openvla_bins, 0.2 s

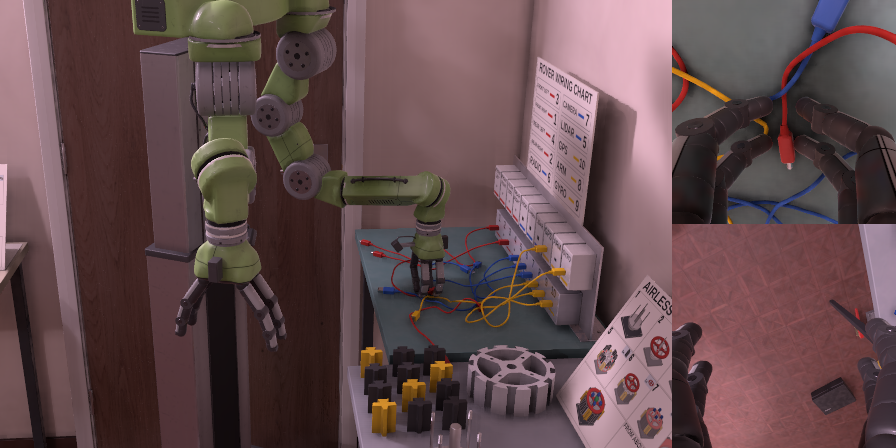R -159 160 1289, -1 93 37, 96 11 -27, 126, tips 18 -74 147, 18 74 147, -18 74 147, -18 -74 147. L 219 158 2069, 1 93 36, -23 -35 91, 17, tips 18 17 146, 18 -17 146, -18 -18 147, -18 17 147. Base. Camera 918, 1 -93 -37

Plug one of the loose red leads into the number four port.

128 128 128 128 128 128 255 128 128 128 128 128 128 128 128 128 128 128 128 128 128 129 127 124 129 21 128 125 128 128 131 127 128 135 127 128 125 128 128 128 128
